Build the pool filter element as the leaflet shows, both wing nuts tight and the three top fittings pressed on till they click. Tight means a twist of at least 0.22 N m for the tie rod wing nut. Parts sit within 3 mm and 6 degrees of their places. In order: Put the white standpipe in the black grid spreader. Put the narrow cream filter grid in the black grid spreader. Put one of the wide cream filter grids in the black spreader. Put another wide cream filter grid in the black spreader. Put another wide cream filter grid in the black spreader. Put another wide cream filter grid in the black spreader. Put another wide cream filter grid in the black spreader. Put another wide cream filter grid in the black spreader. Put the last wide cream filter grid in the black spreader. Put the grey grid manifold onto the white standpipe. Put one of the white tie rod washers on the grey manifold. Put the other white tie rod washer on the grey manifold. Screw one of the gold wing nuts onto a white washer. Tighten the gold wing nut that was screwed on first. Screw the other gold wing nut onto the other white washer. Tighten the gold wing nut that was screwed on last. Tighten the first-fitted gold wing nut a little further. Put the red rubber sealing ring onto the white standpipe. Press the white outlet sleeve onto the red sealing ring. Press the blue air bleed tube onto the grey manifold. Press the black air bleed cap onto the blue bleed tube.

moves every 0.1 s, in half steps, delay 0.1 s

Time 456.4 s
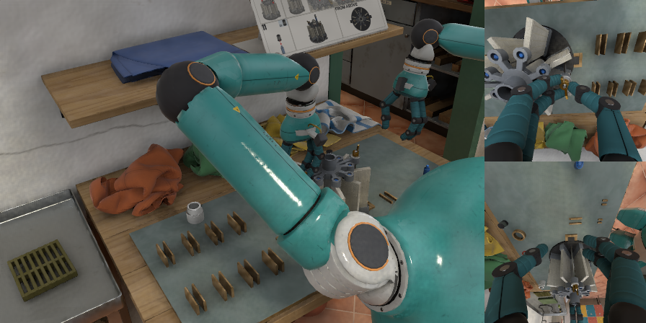C532 R593637503478597487552500414053t500464645i512535646m488535646e677597494 L527636458500600500408500461003t500512645i512488646m488495646e480562402

L502500500498564500500
L502500500500570500500t500486494i500514495
L500500498500574500500t500484492i500515493m500510495e493514504
L500500498500576500500t500487494i500513495m500508496e493512504
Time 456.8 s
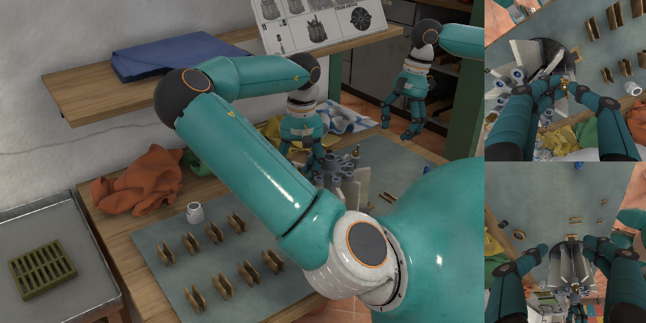C532 R593637503478597487552500414053t500464645i512535646m488535646e677598494 L528636458500600500401500512003t500512645i512489646m488495646e478566403

L502502498500576500500t500486494i500514494e493514506
L500502498500574500500t500484492i500515493m500510495
L500500498500566502500t500482491i500517493m500511495
L500500498500558502500t500481490i500518492m500512494
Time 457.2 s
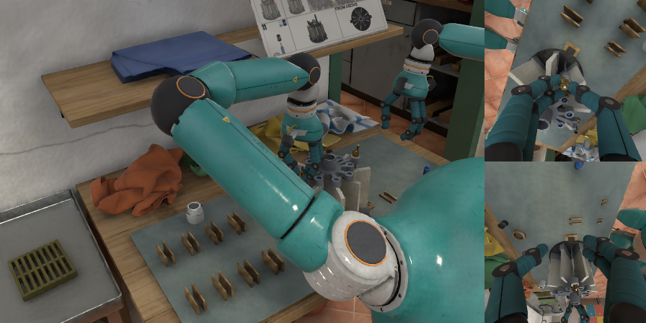C532 R593637503478597486552500414053t500464645i512535646m488535646e677598494 L528636458500600500418500558003t500512645i512489646m488495645e477569404

L498500498500546500500
L498500498498530500500
L498500498500516502500
hold
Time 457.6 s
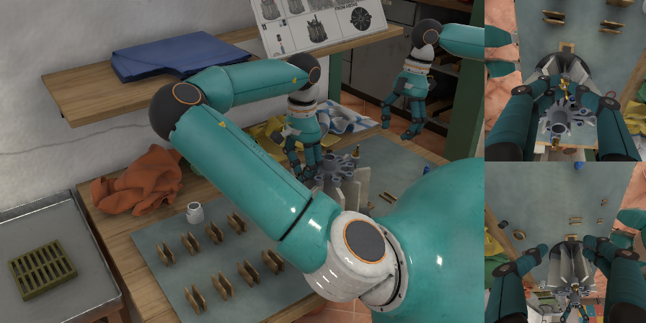C532 R593637503478597487552500414053t500464645i512535646m488535646e677598494 L528636458500600500443500582003t500512645i512489646m488495645e475571405

hold
L498500498500518500500
L498500498500540500500
L498500498500548502500
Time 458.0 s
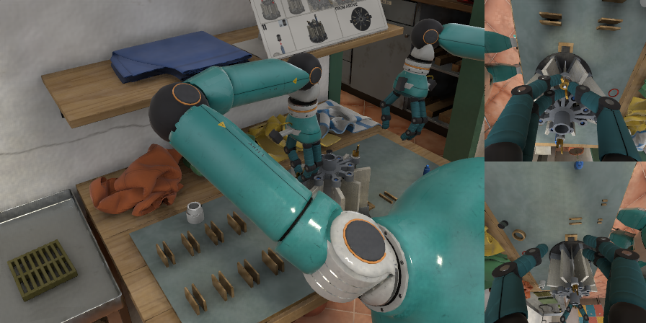C532 R593637503478597487552500414053t500464645i512535646m488535646e677598494 L528636458500600500453500589003t500512645i512489646m488495645e475573406

L498500498500544502500e498504502
L498500498500528500500
L498500498500510500500
hold
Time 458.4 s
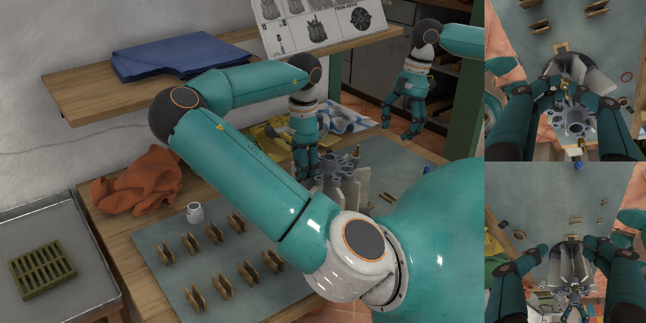C532 R593637503478597487552500414053t500464645i512535646m488535646e677597494 L528636458500600500478500597003t500512645i512489646m488495645e474573406

hold
L498500498500520502500
L498500498500540500500m500511495
L496500499500548500500
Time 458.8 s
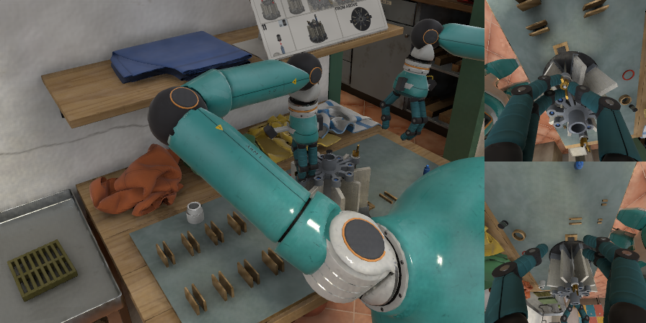C532 R593637503478597486552500414053t500464645i512535646m488535646e677597494 L528636458500600500484500599003t500512645i512489646m488495645e474574406

L496500499500544500500
L496500499500528502500
L496500501
hold
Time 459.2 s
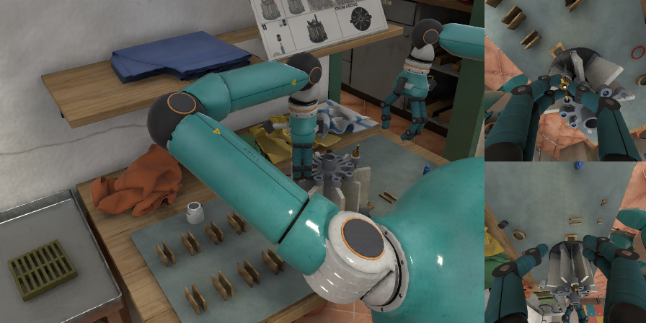C532 R593637503478597487552500414053t500464645i512535646m488535646e677597494 L529636458500600499515501599003t500512645i512489646m488495646e474576407

hold
L496500501502518500500
L496500499502540500500e497502497
L496500499500548500500i500519491
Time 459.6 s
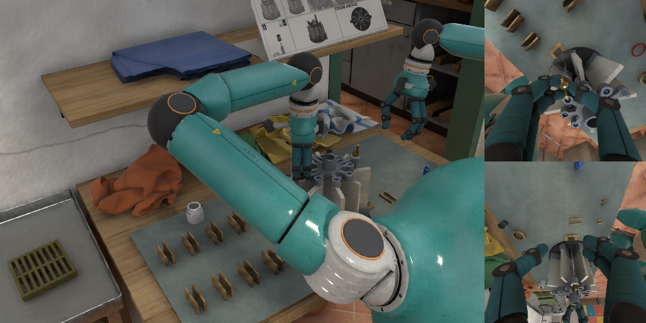C532 R593637503478597487552500414053t500464645i512535646m488535646e677597494 L529636458500600500520500598003t500512645i512489646m488495646e473577407

L496500501500544502500
L496500501500528500500
L496500501502510500500
hold
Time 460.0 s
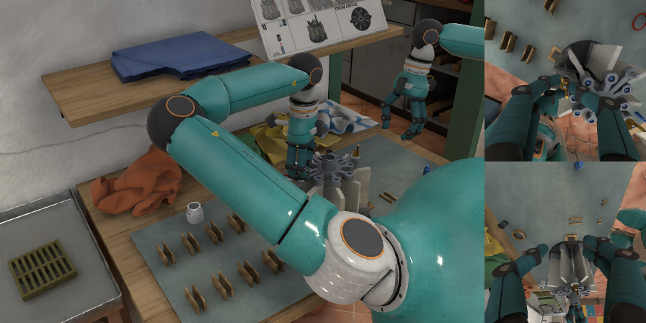C532 R593637503478597487552500414053t500464645i512535646m488535646e677598494 L529636457500600499549501587003t500512645i512489646m488495646e473578408

hold
L496500501500518500500
L496500501500540500500
L496500501500548502500
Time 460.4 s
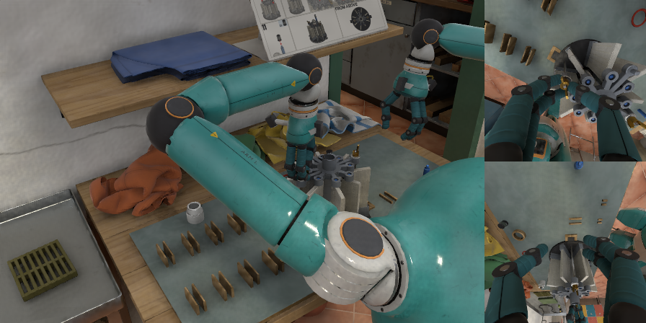C532 R593637503478597487552500414053t500464645i512535646m488535646e677598494 L529636457500600500554500584003t500512645i512489646m488496646e473578408

L496500501502544502500
L496500501502528500500m500510496
hold
L497500503
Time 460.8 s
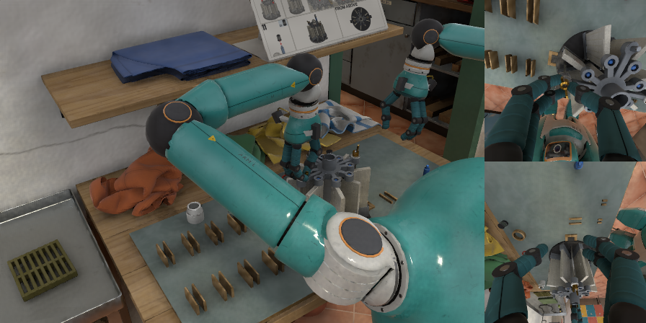C532 R593637503478597487552500414053t500464645i512535646m488535646e677598494 L528636457500600500577500564003t500512645i512489646m488496646e472580408

hold
L497500503500502500500
L497500503500520500500
L497500503502538500500e500500500
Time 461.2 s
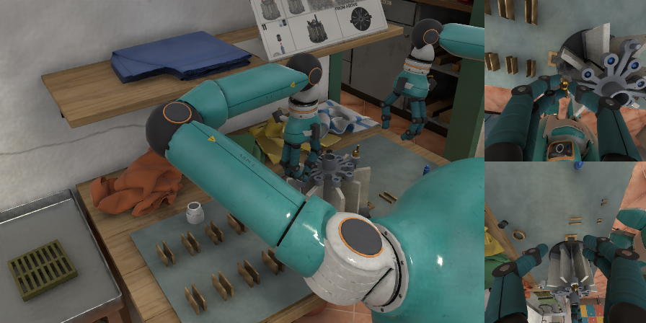C532 R593637503478597487552500414053t500464645i512535646m488535646e677598494 L528636457500600499579500561002t500512645i512489646m488496646e472581409

L497500503502546500500
L497500503502544500500
L498500502500528500500t500483491i500516493m500509494
Lm500508495
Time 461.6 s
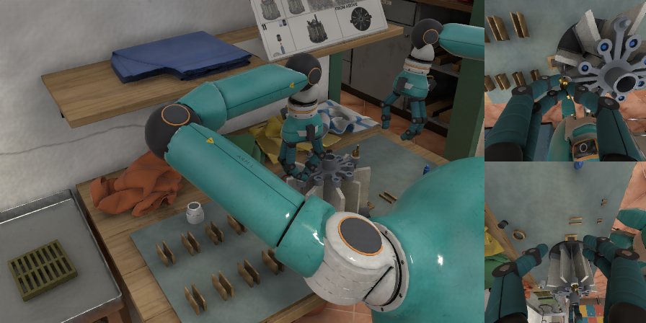C532 R593637503478597487552500414053t500464645i512535646m488535646e677597494 L528636457500600500594500534000t500509644i512489646m488500644e471582409

hold
Li500517493m500507496
L498500502502502500500
L498500502502520500500
L498500502500538500500
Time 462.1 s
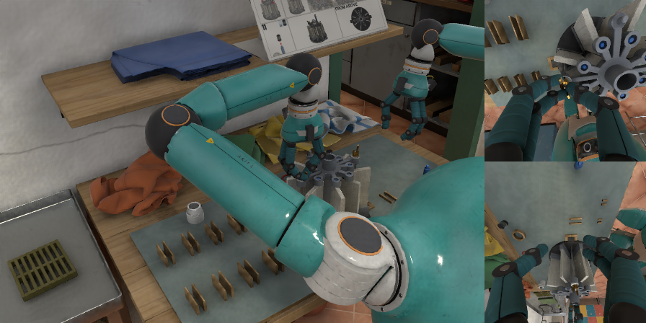C532 R593637503478597487552500414053t500464645i512535646m488535646e677597494 L528636457500600500595500531000t500509644i512489646m488501644e471582409

L498500502500546500500
L498500502500544500500
L498500502500530500500
hold
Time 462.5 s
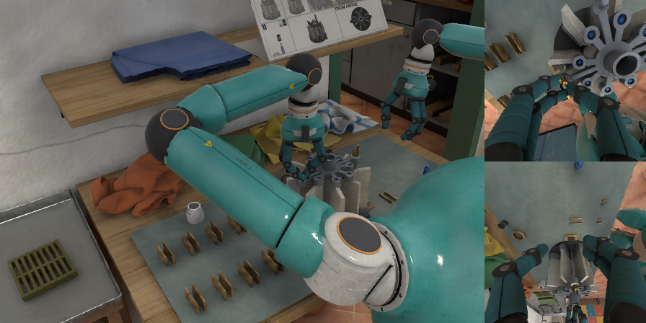C532 R593637503478597487552500414053t500464645i512535646m488535646e677597494 L528636457499600500600501498000t500509644i512489647m488501644e471584410

hold
L498500502500518500500
L498500502500540500500e498504500
L498500502500548498500e498504500
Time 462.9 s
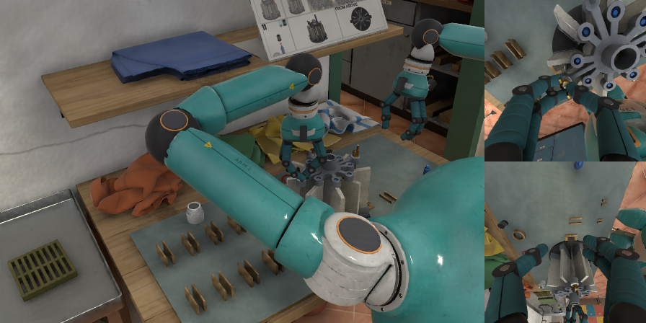C532 R593637503478597487552500414053t500464645i512535646m488535646e677597494 L528636457499600500600501490000t500509644i512489647m488501644e471585410

L499500504500546498500i500518492m500506497
L499500504502528500500i500519491
L501502504502510500500
Lt500483491i500520490m500503498
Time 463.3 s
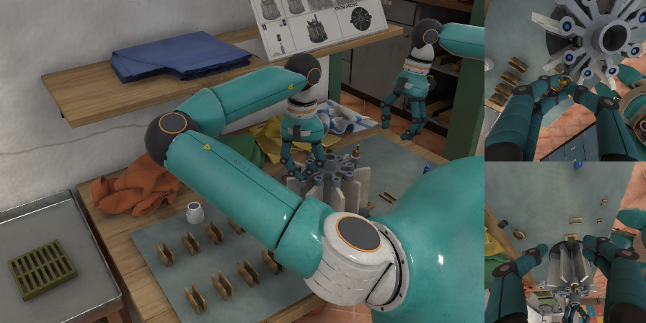C532 R593637502478597487552500414053t500464645i512535646m488535646e677597493 L528636457499600500592501460000t500509643i512489647m488502643e470586410

hold
L499500504500502500500
L499502504500520500500
L501502504500538500500
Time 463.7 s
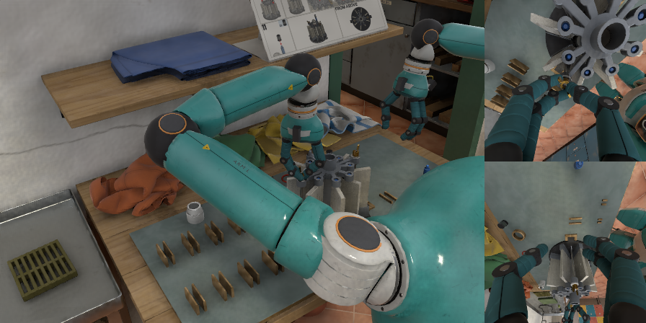C532 R593637502478597487552500414053t500464645i512535646m488535646e677597493 L528636457499600500591501457000t500509643i512489647m488502643e470586410

L501502506500546498500m500502500
L501502506500544498500
L501502506500528500500
hold
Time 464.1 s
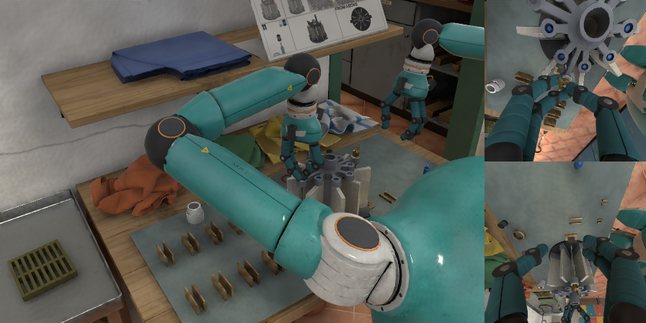C532 R593637502478597487552500414053t500464645i512535646m488535646e677597493 L528636457500600500575500434000t500508643i512488647m488503643e470588411

hold
L501500504500520498500i500521489
L501500504500542498500
L501500504500548500500e500504502
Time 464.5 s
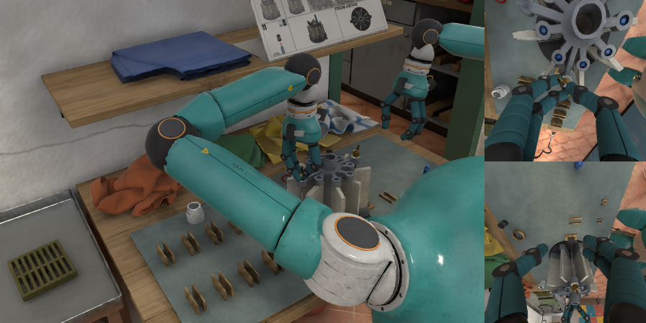C532 R593637502478597487552500414053t500464645i512535646m488535646e677597493 L527636457500600500567500426000t500508643i512488647m488503643e470589411

L503500503500544500500e500502502
L503500503500530500500
hold
hold
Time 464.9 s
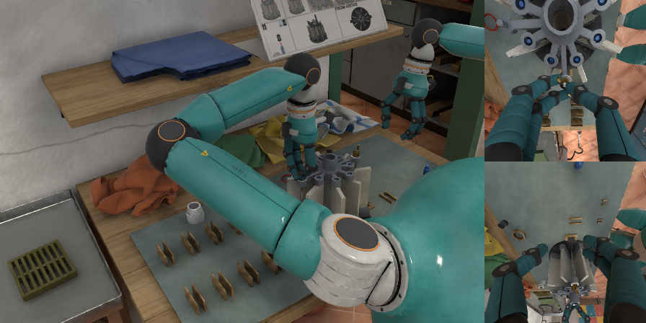C532 R593637503478597487552500414053t500464645i512535646m488535646e677597494 L527636457499600500542500409000t500508643i512488647m488503643e470590412

Lt500484492i500522489m500501500
Lt500488494i500517492m500500499
Lt500496498i500506498m500500499
Lt500501500i500499500m500499500
Lt500502500i500498500m500498500
Lt500503500i500496500m500497501
Lt500504500i500496500m500495501
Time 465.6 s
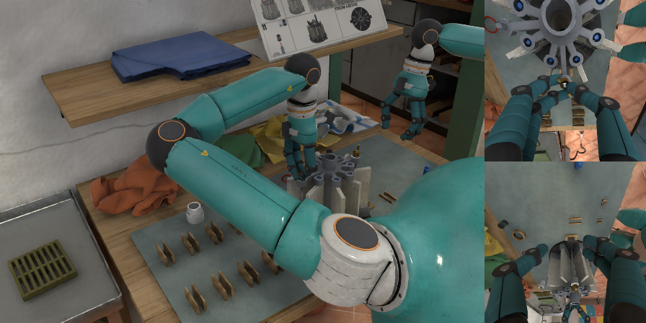C532 R593637503478597487552500414053t500464645i512535646m488535646e677597494 L527636457499600500541500409000t500510644i512487647m488502643e470590412

Lt500514501i500489500m500480503
Lt500521501i500487500m500479502
Lt500514501m500472502
Lt500506501m500484501
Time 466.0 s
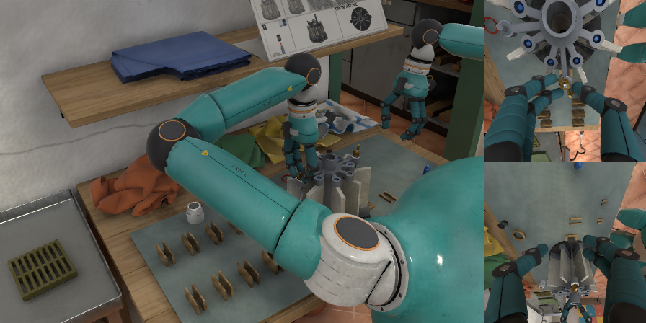C532 R593637503478597487552500414053t500464645i512535646m488535646e677597494 L528636457499600500542500409024t500523645i512478647m488487645e470590412

Lm500492501
hold
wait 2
L500500500500498500500
L500498500500490500500
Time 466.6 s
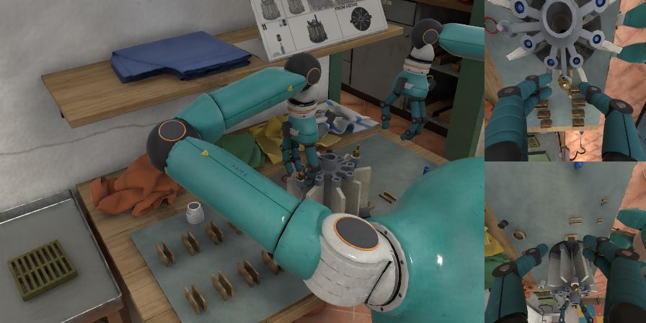C532 R593637503478597487552500414053t500464645i512535646m488535646e677597494 L528636457499600500542500409040t500529646i512472647m488472647e470590412

L502494500500480500500
L502494502500474500500
L500494502500470500500
L500498500500468500500
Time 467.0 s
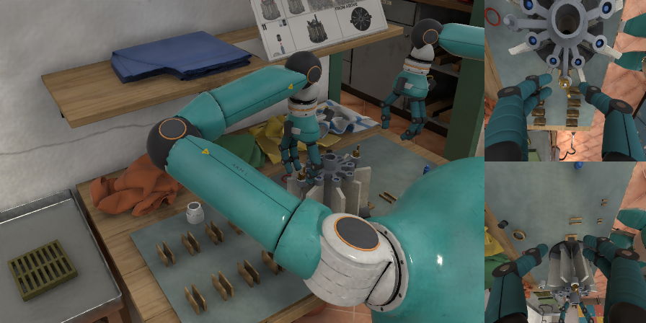C532 R593637503478597487552500414053t500464645i512535646m488535646e677597494 L528635457499600500553500415040t500529646i512472647m488472647e470589412

L500500500502464500500
L500500500502450500500
L500500500500434500500e502482491
L500500500500418500500e504478491
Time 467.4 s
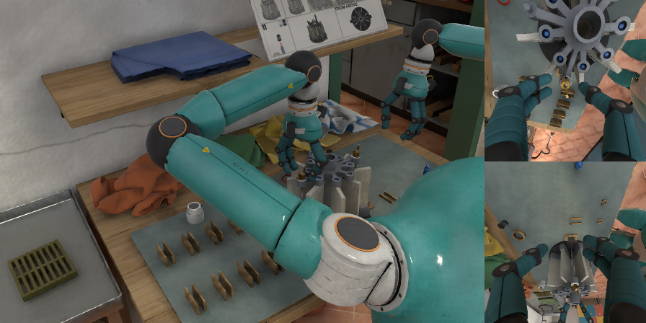C532 R593637503478597487552500414053t500464645i512535646m488535646e677597494 L528635458500600500576501435040t500529646i512472647m488472647e470588411

L500498500500408500500e502480491
L500498500500402500500e502480491
L500500500500402500500e505480493
L500502500500402500500e505482493
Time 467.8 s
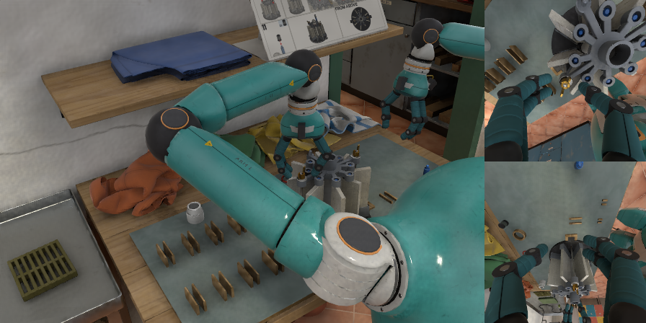C532 R593637503478597487552500414053t500464645i512535646m488535646e677597494 L528635458500600500600500495040t500529646i512472647m488472647e471583410

L500498502502402500500e504480491
L500500500500402500500e505482493
L500500500500404500500e507480492
L500500500500414500500
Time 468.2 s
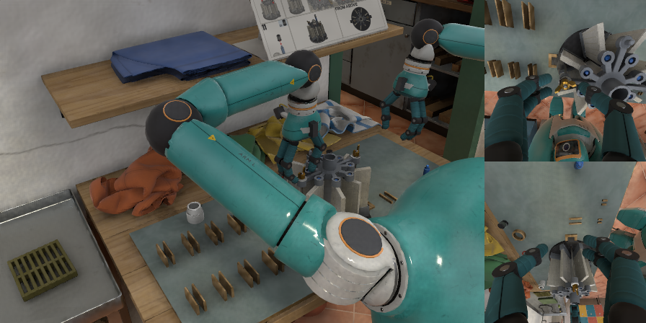C532 R593637503478597487552500414053t500464645i512535646m488535646e677598494 L528635458500600500571500570040t500529646i512472647m488472647e473578408

L500500500500424500500
L500500500500442500500
L498500500500458500500
L496500501500470500500
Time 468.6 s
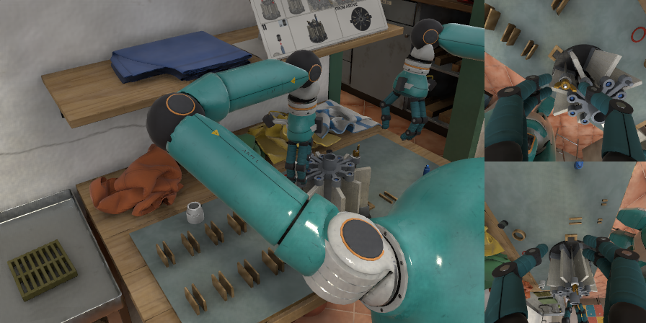C532 R593637503478597487552500414053t500464645i512535646m488535646e677598494 L528635458500600500528500596040t500529646i512472647m488472647e473576407

L494500501500476500500
L492500500500480500500
L492500500500486500500
L496500499500492500500
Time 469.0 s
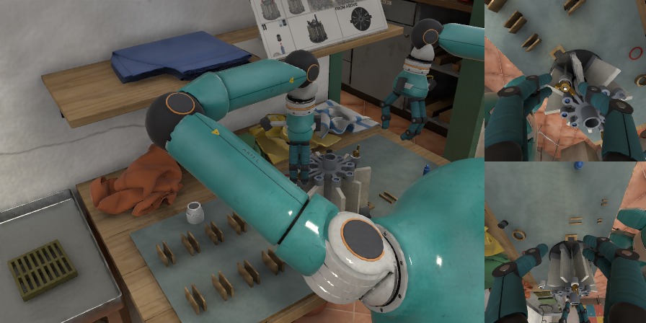C532 R593637503478597487552500414053t500464645i512535646m488535646e677598494 L527635458500600500512500599040t500529646i512472647m488472647e473576406

hold
hold
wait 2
L502500502
L505500503
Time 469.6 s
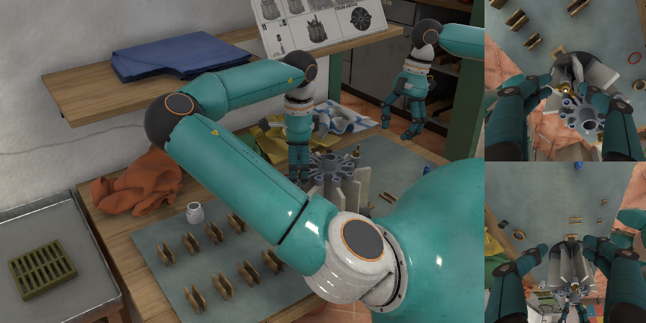C532 R593637503478597487552500414053t500464645i512535646m488535646e677598494 L526635458500600500509500600040t500529646i512472647m488472647e473575405

hold
hold
hold
Lt500491500i500509500m500509500
Lt500487500i500513500m500512500
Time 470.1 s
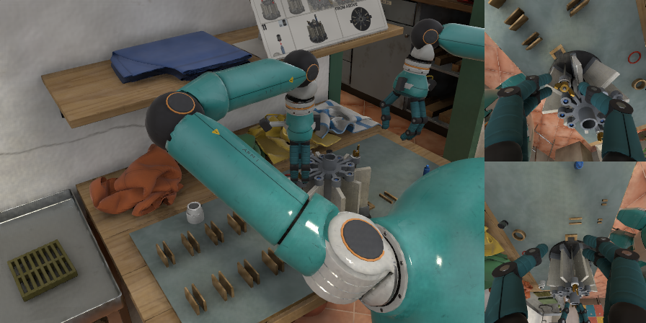C532 R593637503478597487552500414053t500464645i512535646m488535646e677598494 L527635458500600500509500600040t500529646i512472647m488472647e473575406

Lt500488500i500512500m500512500
Lt500493498i500506498m500506499
Lt500497500i500503500m500503500
Lt500493497i500506498m500505498
Lt500487495i500511497m500510497
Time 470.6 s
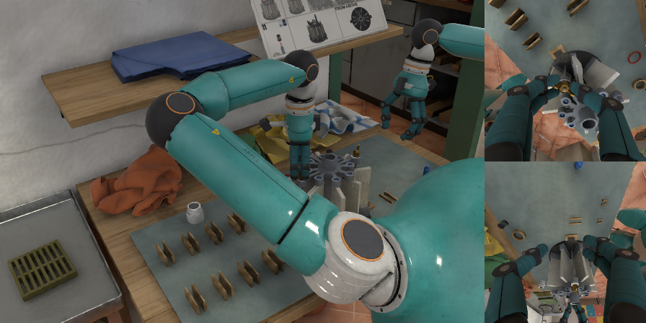C532 R593637503478597487552500414053t500464645i512535646m488535646e677598494 L527635458500600500509500600014t500516645i512485646m488484646e473575406

Lt500501500i500500501m500501500
Lt500505502i500496501
Lt500507503m500498501
Lt500505502m500498501
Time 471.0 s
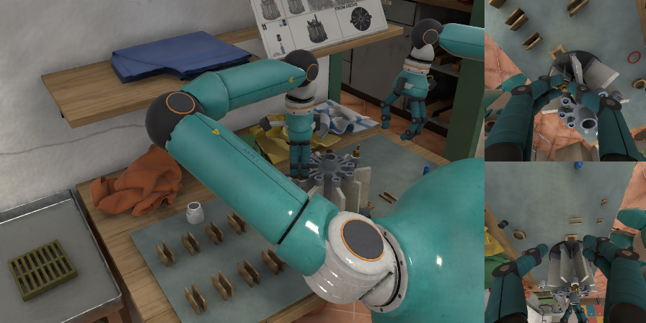C532 R593637503478597487552500414053t500464645i512535646m488535646e677598494 L527635458500600500509500600009t500513644i512488646m488486646e473575406

Lt500501501m500499501
Lt500499500
L500500500500508500500
L500500502500524500500e500498500
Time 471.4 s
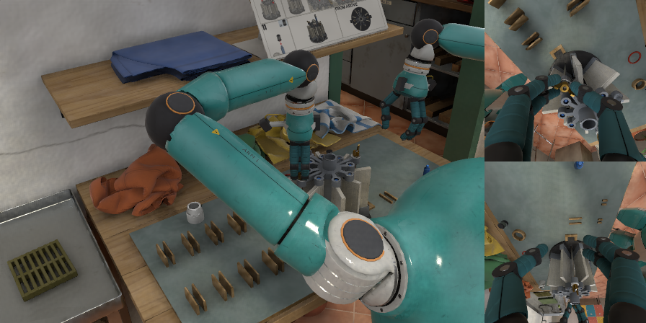C532 R593637503478597487552500414053t500464645i512535646m488535646e677598494 L527635458500600500510500600014t500516646i512485646m488485647e473575406

L500500502500534500500
L500500502500538500500
L500502502500528500500
L502500500500514500500m500501499
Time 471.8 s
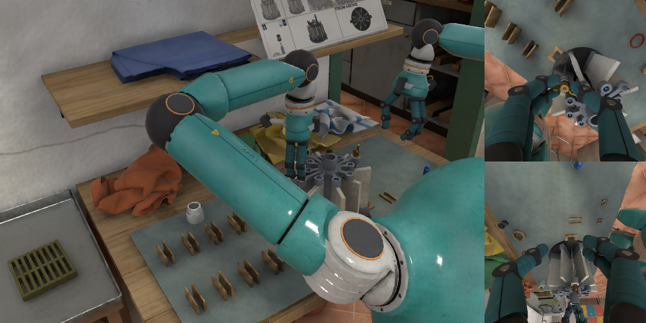C532 R593637503478597487552500414053t500464645i512535646m488535646e677597494 L527635458500600500533500594014t500516646i512485646m488485647e473576407

L502500500
hold
hold
L500500500500516500500
L500500502500532500500t500500499
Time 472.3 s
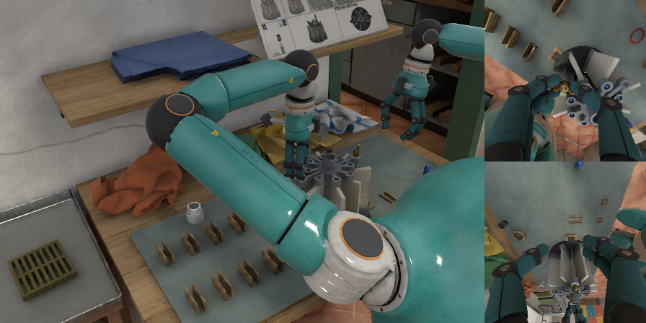C532 R593637503478597487552500414053t500464645i512535646m488535646e677597494 L527635458500600500536500593014t500516646i512485646m488485647e473577407

L502500502500538500500
L502500500500534500500
L500500500500522500500m500502500
Lt500498499i500501499m500502499
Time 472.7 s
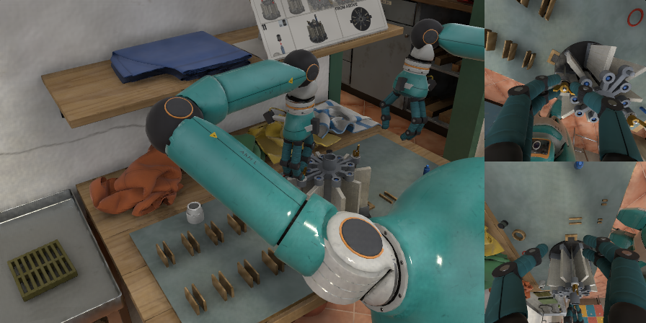C532 R593637503478597487552500414053t500464645i512535646m488535646e677597494 L527635459500600500559500581014t500516645i512485646m488485646e473579408

Lt500495499i500504499m500504499
Lt500493498i500505499m500505498
Lt500493498m500506498
hold
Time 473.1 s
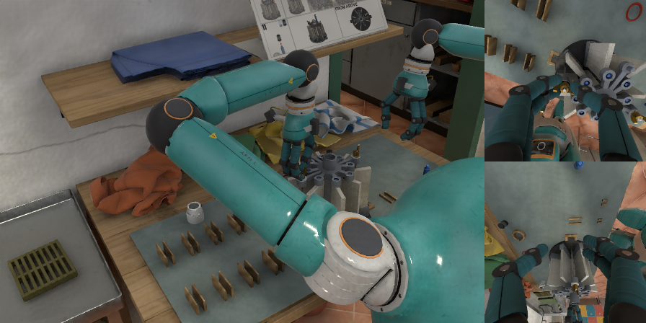C532 R593637503478597487552500414053t500464645i512535646m488535646e677597494 L527635459500600500560500580011t500515645i512488645m488486646e473579408

L500498500500504500500t500497499i500499500m500504499
L500498500500516500500t500498500m500502500
L502500502500530500500t500499500i500498501
L502500502500536500500t500499500i500498501m500502499e500502502
